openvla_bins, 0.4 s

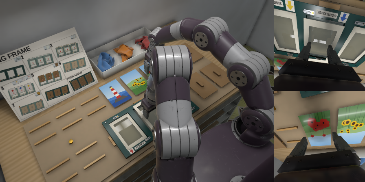R 90 -127 1106, 1 47 88, -81 53 -27, 86. L 66 92 952, -2 52 86, -82 48 -31, 55. Base. Camera 849, -2 -63 -78

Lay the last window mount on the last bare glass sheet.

128 128 128 128 128 128 232 128 136 135 129 128 128 169 128 128 128
